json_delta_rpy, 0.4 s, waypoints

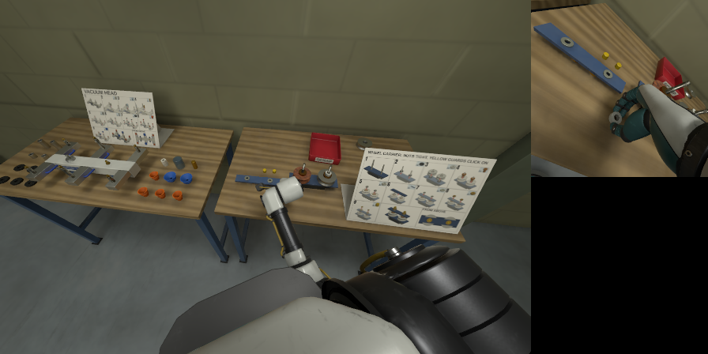R 446 -270 24, -1 0 -100, 88 -48 -1, 18, tips 15 29 124, 24 63 125, 6 61 125, -10 43 56, -22 42 51. Base. Head -22 50. Camera 62 -32 692, 60 -24 -77, -37 -93 0

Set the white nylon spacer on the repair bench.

{"arm": {"position": {"x": 6.4, "y": -15.3, "z": -3.7}, "grip": 0.03, "thumb": {"thumb_x": -1.0, "thumb_y": 9.0, "thumb_z": -2.0}, "index": {"index_x": -1.0, "index_y": -5.0, "index_z": -1.0}, "middle": {"middle_x": -0.1, "middle_y": -4.4, "middle_z": -1.8}, "ring": {"ring_x": -0.4, "ring_y": -0.5, "ring_z": -0.2}, "little": {"little_x": 0.8, "little_y": -0.8, "little_z": 0.5}}, "base": {"forward": 0.1, "left": -0.2, "turn_left": 0.0}}
